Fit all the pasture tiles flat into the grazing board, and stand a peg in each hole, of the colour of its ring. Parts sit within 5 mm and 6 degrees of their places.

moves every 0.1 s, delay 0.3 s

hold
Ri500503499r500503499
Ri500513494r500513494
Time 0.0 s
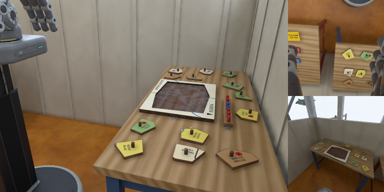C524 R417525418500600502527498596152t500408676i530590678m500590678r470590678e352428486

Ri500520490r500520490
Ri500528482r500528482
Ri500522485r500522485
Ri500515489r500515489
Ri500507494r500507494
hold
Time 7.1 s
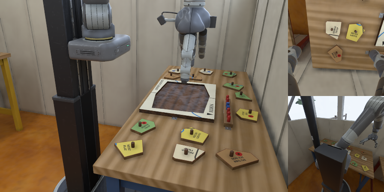C524 R536556427499600502528498596140t500416676i530624658m500580678r470624658e463439476

R521533496499499500500t500506500
R515525497t500502500m500496500
R510516498t500502500
R504507499t500502499
R500502499500500499500t500503499
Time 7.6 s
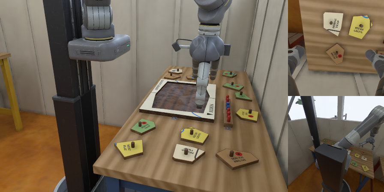C524 R547575425499600502528499596125t500424676i530624657m500573678r470624657e473451463

Rt500503500i500499500m500492501r500499500
R500499500t500501500i500500499m500499500r500500499
Ri500502498m500501500r500502498
Ri500503497r500503497
R502504499i500504496m500499500r500504496
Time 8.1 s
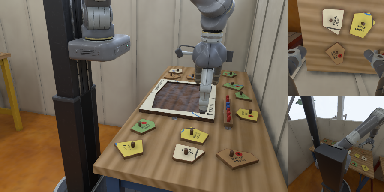C524 R549578424500600502528498596117t500427676i530622659m500568678r470622659e475454461

R507512498t500505501i500502498m500490501r500502498
R514520497t500504500i500504496m500497500r500504496
R519526496t500505500m500496500
R521528495t500510499m500491499
R521529495t500509500m500489500
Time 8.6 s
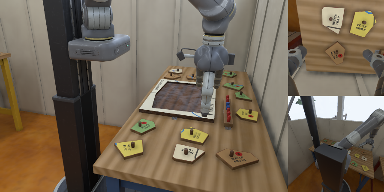C524 R551581423500600502528498596113t500429676i530620661m500565679r470620661e477456460

R521530496t500509500m500489500
R521530497t500507500m500490500
R522530497t500507500m500488500
R522530496t500507500m500489500
R519527496t500508500m500490500
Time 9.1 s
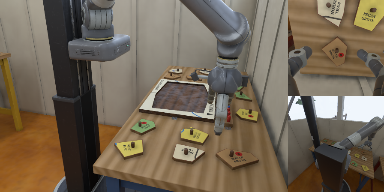C524 R563597421499600502528498596091t500439676i530620661m500554678r470620661e488469454

R513519497t500508500m500495500
R507510499t500511500m500496500
Rt500507500
R500500500t500507499i500503497m500487497r500503497
Rt500503500i500505495m500499500r500505495
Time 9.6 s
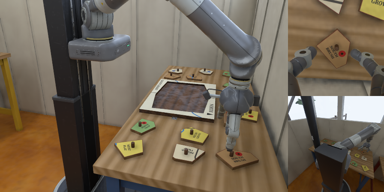C524 R572611419499600502528498596067t500449676i530620661m500540678r470620661e499484451

Rt500504499i500505496m500496499r500505496
R500500500500502500500t500504500i500503497m500505501r500503497
R501501500500506500500i500503497r500503497
R501502500500510500500i500505496r500505496
R501502500500514500500i500505496r500505496
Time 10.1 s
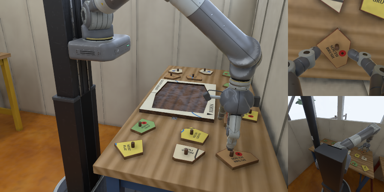C524 R573612419500600502528498596054t500457676i530620661m500534677r470620661e499485451

R502502500500516500500t500501500i500506495m500497500r500506495
R502502500500517500500t500504500i500501499m500492499r500501499e502502500
R502502500500517500500t500501500i500502498m500498500r500502498
R501502499500517500500t500501500m500502500
R501502500500516500500t500501500m500503500
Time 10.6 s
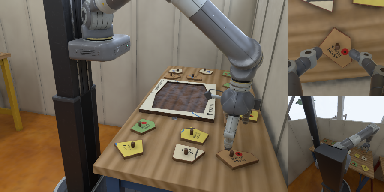C524 R574613419500600502550498586052t500460676i530623658m500536678r470623658e501485452

R501502501500516500500m500502500
R502502500500517500500m500497500
R501501500500517500500t500504499i500496503m500493499r500496503
R501501500500516500500t500501500i500499500m500498500r500499500
R501501500500516500500t500506499i500497502m500494499r500497502
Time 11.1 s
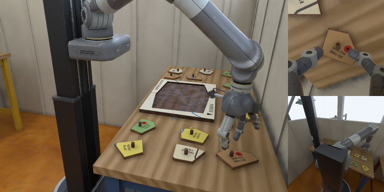C524 R575614419501600502576498565050t500462676i530625657m500535678r470625657e503486453

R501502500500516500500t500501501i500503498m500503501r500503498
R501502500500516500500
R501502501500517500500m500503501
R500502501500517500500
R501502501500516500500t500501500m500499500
